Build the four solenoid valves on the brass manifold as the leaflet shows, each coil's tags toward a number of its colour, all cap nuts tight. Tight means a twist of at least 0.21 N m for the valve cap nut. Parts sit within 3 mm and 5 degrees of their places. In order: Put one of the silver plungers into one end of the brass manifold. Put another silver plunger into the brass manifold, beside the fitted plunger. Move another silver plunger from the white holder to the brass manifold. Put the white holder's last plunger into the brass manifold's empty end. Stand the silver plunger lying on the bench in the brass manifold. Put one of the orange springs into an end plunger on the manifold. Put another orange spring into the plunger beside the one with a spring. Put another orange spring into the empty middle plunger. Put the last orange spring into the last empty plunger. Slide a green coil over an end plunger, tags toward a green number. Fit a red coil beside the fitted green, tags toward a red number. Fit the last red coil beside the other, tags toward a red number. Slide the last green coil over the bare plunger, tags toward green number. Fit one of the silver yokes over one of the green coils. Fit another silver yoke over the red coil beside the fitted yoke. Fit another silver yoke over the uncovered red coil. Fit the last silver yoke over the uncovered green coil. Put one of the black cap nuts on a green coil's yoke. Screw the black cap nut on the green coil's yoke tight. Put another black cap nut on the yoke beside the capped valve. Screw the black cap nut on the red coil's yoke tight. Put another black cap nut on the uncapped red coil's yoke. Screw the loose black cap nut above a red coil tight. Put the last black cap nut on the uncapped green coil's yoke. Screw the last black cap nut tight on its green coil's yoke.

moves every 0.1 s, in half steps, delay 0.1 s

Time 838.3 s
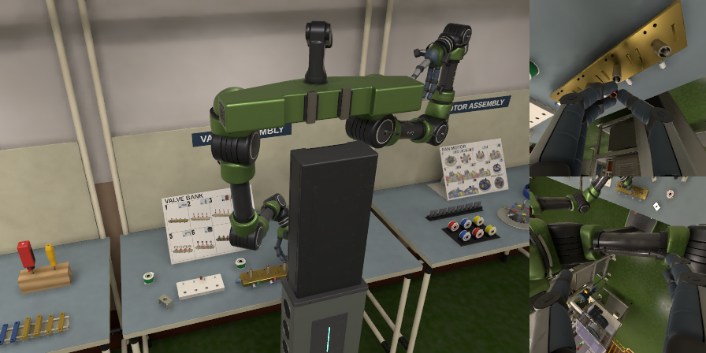C529 R630614611458585467562553558126t500425646i512574647m488574647e653661630 L519801616491597478593500463000t500507645i512491646m488492647e482727555

L504514508511500495500
L504516505511500495500
L502514501
L500510500
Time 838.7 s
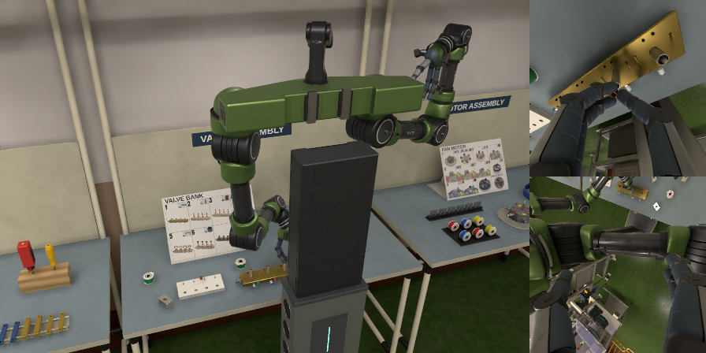C529 R630614611458585467562553558126t500425646i512574647m488574647e653661630 L520803618493598483593500463000t500507645i512491646m488492647e482727554

L500508497
hold
L500504497
hold
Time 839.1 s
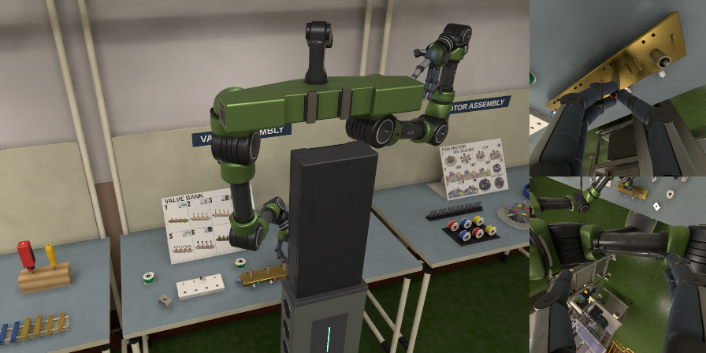C529 R630614611458585467562553558126t500425646i512574647m488574647e653661630 L520805618494598483593500463000t500507645i512491646m488492647e482727554

L498502496
L498502499
hold
L500502500504500498500
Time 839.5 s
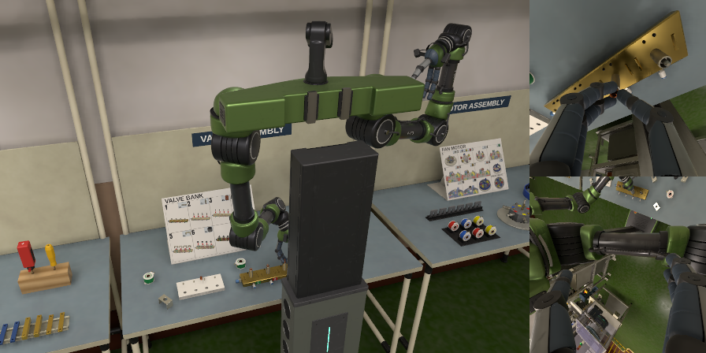C529 R630614611458585467562553558126t500425646i512574647m488574647e653661630 L520806618494598483593500463000t500507645i512491646m488492647e482727554

L500502500510500497500
L498502496516500494500
L497500493520500492500
L496502492521500491500
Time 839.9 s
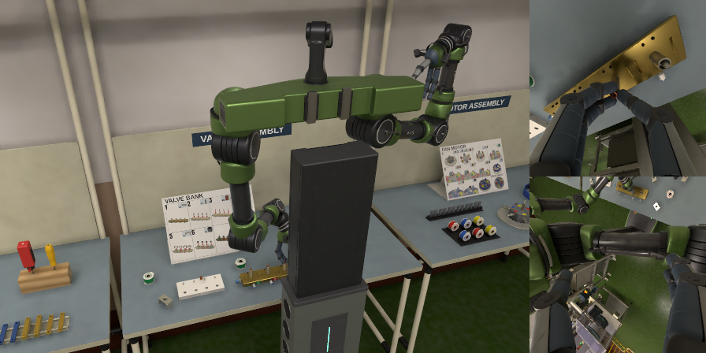C529 R630614611458585467562553558126t500425646i512574647m488574647e653661630 L520806618496599489593500463000t500507645i512491646m488492647e481727552

L496502492520500492500
L497502493513500495500
hold
hold
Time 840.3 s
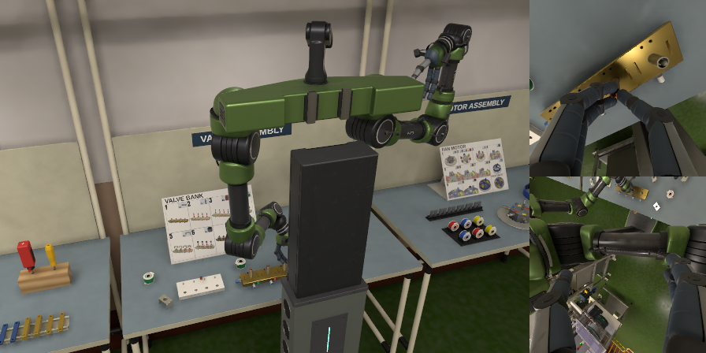C529 R630614611458585467562553558126t500425646i512574647m488574647e653661630 L520806617500600500593500463000t500507645i512491646m488492647e479728544

hold
L498500499
hold
hold
hold
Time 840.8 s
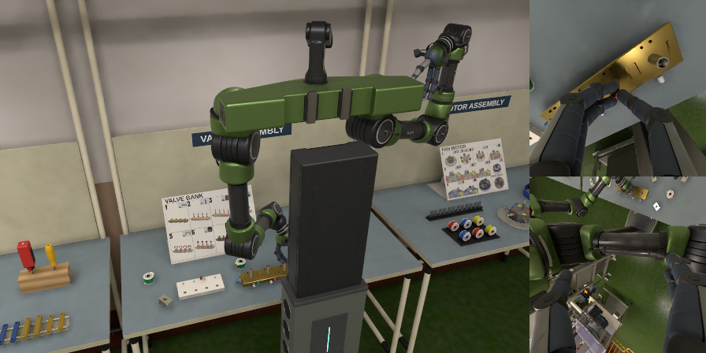C529 R630614611458585467562553558126t500425646i512574647m488574647e653661630 L520806617500600500593500463000t500507645i512491646m488492647e478728544

hold
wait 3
Li500501500
Lt500501500i500499500m500499500
Lt500506500i500496500m500495500
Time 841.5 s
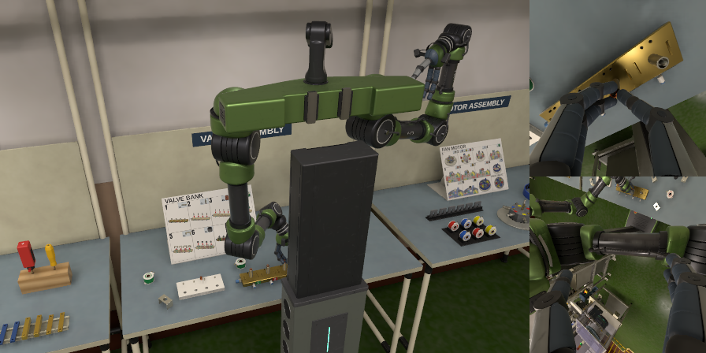C529 R630614611458585467562553558126t500425646i512574647m488574647e653661630 L520806617500600500593500463000t500507645i512491646m488492647e478728544

Lt500508500i500495500m500493500
Lt500507500i500495500m500493500
Lm500494500
hold
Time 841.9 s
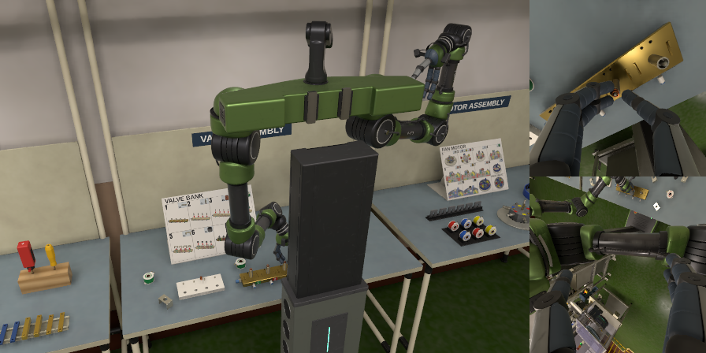C529 R630614611458585467562553558126t500425646i512574647m488574647e653661630 L520806618500600500593500463012t500515645i512486646m488486646e478728544

Lm500499500
L500498497
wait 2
L498498496t500501500
L498490496
L493482495500498500500
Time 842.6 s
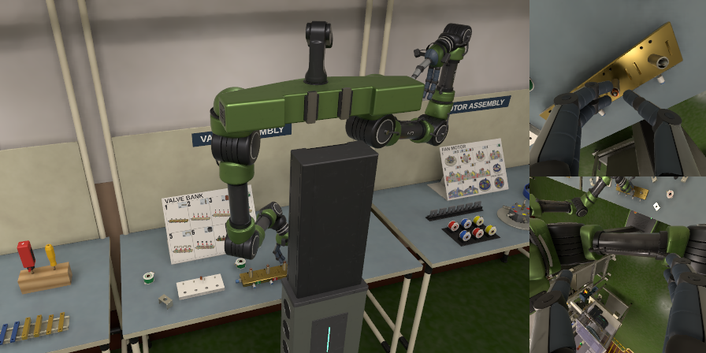C529 R630614611458585467562553558126t500425646i512574647m488574647e653661630 L520806617500600500593500463015t500516646i512485646m488485646e478728544

L471468492500492500500
L442460488500482500500
L401468483500470500500
L370484479500460500500
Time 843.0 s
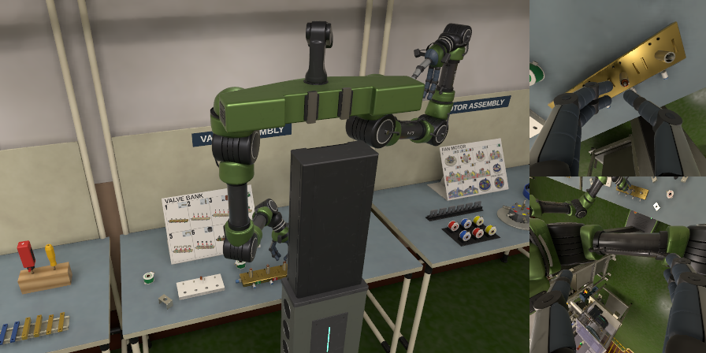C529 R630614611458585467562553558126t500425646i512574647m488574647e653661630 L513800616500600500595500469015t500517646i512485646m488485646e477728540

L351496475500452500500
L346498471502446501500
L344500470500442503500
L343502472500440503500
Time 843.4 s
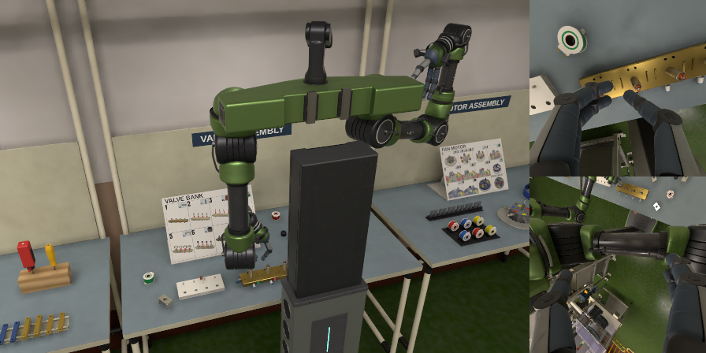C529 R630614611458585467562553558126t500425646i512574647m488574647e653661630 L488799612501600500600499498015t500517646i512485646m488485646e478728529

L342502473500440503500
L342500473500440503500
L341500475498440503500
L341504475498440503500
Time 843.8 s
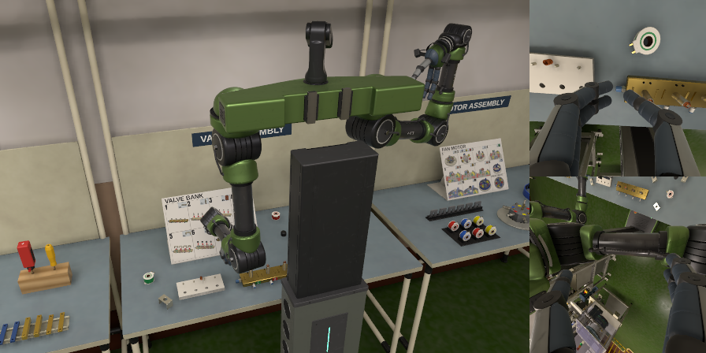C529 R630614611458585467562553558126t500425646i512574647m488574647e653661630 L460799608501600501594498535015t500517646i512485646m488485646e483727527

L350522476498444503500
L366542478500450503500
L404560483500464503500
L442564488500478503500
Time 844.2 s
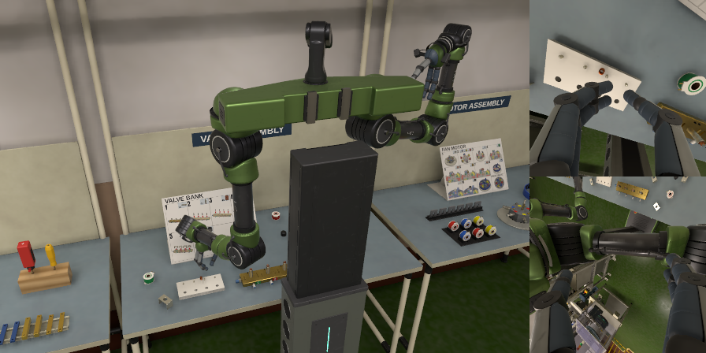C529 R630614611458585467562553558126t500425646i512574647m488574647e653661630 L435804604501600501577499563015t500517646i512485646m488485646e482728534

L473550493
L488528496
hold
hold
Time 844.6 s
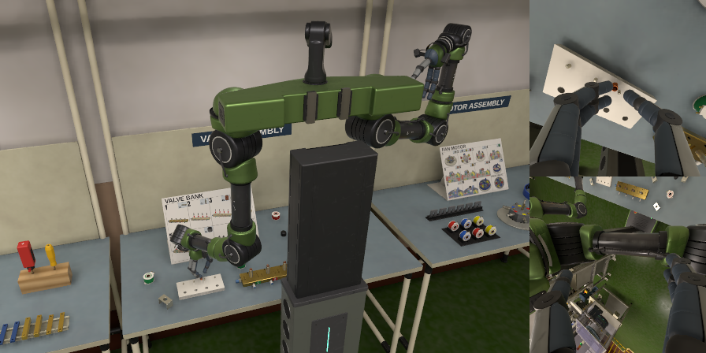C529 R630614611458585467562553558126t500425646i512574647m488574647e653661630 L430812603500600501573499568015t500517646i512485646m488485646e479728538

hold
L500500497
hold
L500502497
L498516499
L498528499
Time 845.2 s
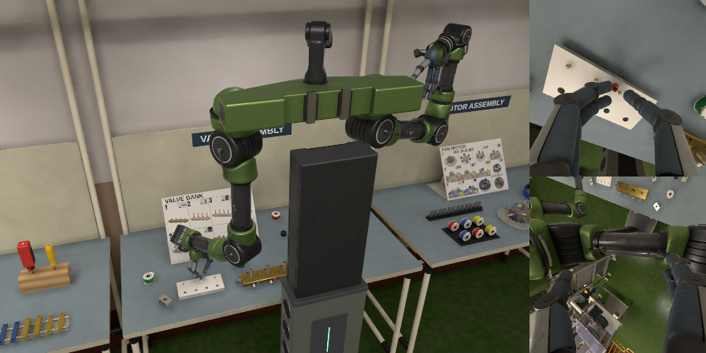C529 R630614611458585467562553558126t500425646i512574647m488574647e653661630 L430812603500600501573500568015t500517646i512485646m488485646e479728538

L498528499
L498518499
L498508499
hold
